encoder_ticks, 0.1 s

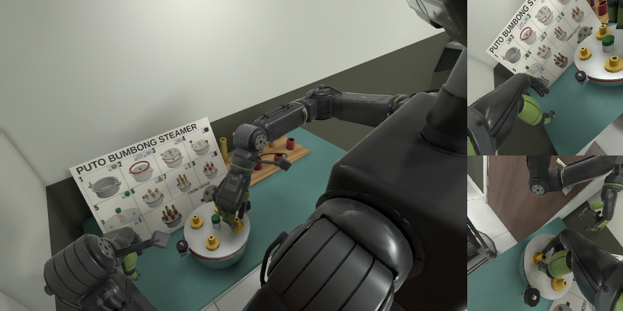R joints 75 14 -88 105 86 -57 -18, 317 115 944, 0 0 -100, -27 96 0, 9, tips 16 31 124, 15 64 126, 6 45 69, -10 41 62, -22 41 56. L joints 9 25 33 127 50 -112 -21, 369 369 972, 0 0 -100, -93 36 0, 41, tips 15 -19 124, 23 -75 125, 6 -75 125, -10 -40 66, -22 -39 60. Torso joints 454. Base. Camera 11 356 1470, 61 -49 -62, -66 -75 -6
2903,2206,1048,3245,3031,1404,1842,9,16,31,124,15,64,126,6,45,69,-10,41,62,-22,41,56,2155,2334,2423,3489,2615,770,1811,41,15,-19,124,23,-75,125,6,-75,125,-10,-40,66,-22,-39,60,454,0,0,2048

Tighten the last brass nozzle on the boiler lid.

2903,2205,1047,3245,3030,1404,1843,9,5,32,124,25,63,126,6,45,68,-10,41,63,-21,41,56,2155,2334,2424,3489,2615,770,1810,41,15,-19,124,23,-74,125,6,-75,125,-10,-40,66,-21,-39,60,454,0,0,2048
